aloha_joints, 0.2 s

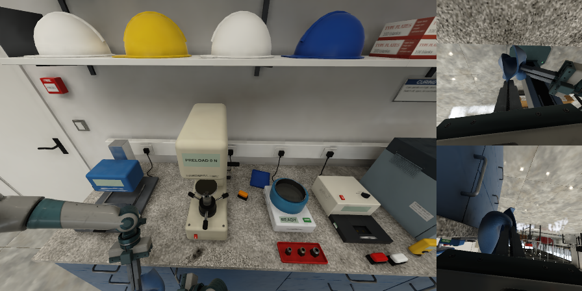R joints 1 8 -60 93 52 -38 124, 265 247 830, -1 89 -46, -100 -1 0, 5. L joints 74 58 -120 120 90 -66 68, 288 312 928, -49 -9 -87, 18 -98 0, 3. Torso joints 914. Camera 142 6 1658, 83 2 -56, 3 -100 0
[1.297, 1.020, -2.099, 2.087, 1.565, -1.153, 1.183, 0.02, 0.016, 0.141, -1.045, 1.629, 0.912, -0.659, 2.166, 0.04, 0.914]

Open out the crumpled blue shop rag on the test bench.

[1.297, 1.020, -2.099, 2.086, 1.567, -1.153, 1.182, 0.00, 0.041, 0.211, -1.098, 1.534, 1.229, -0.516, 1.892, 0.00, 0.914]
